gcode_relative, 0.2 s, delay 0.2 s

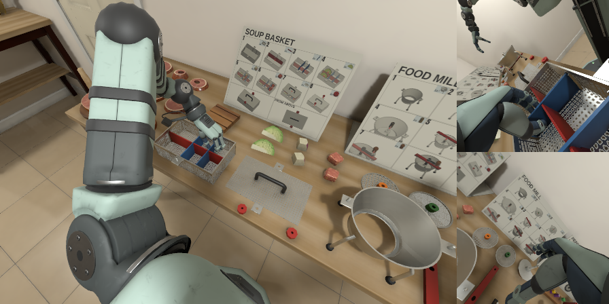R 501 -287 258, 0 0 -100, 100 0 0, 81, tips 13 -10 103, 18 89 104, 3 89 105, -11 90 102. L 398 334 47, -2 -9 -100, -8 99 -9, 20, tips 12 -23 104, 20 -56 105, 5 -55 105, -8 -34 52. Base. Head 38 52. Camera 113 46 546, 48 37 -79, 61 -79 0

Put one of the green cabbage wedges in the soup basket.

T2 G91 G1 X1.2 Y0.4 Z7.7 A0.0 B0.0 C0.0 S20.9
